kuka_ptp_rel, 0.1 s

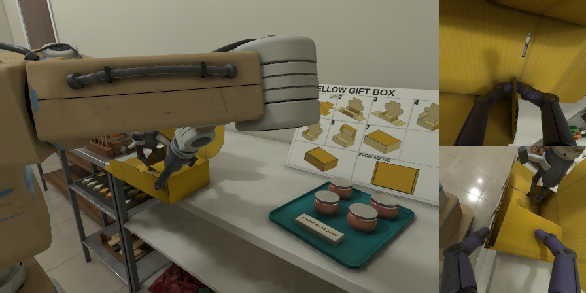R joints 97 43 -108 116 -28 -2 139, 406 -74 878, 21 70 -69, 89 16 43, 80, tips 0 -49 146, 0 48 147. L joints 101 1 -110 77 -73 -4 90, 482 106 817, 27 8 -96, -23 97 2, 0, tips 0 9 143, 0 -4 144. Torso joints 421. Base. Camera 4 -608 1178, 71 62 -33, 65 -76 -3

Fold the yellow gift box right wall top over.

R: PTP_REL {A1 0.62, A2 -1.04, A3 0.03, A4 -1.24, A5 -1.18, A6 1.62, A7 0.70}
R: GRIP(76.5)
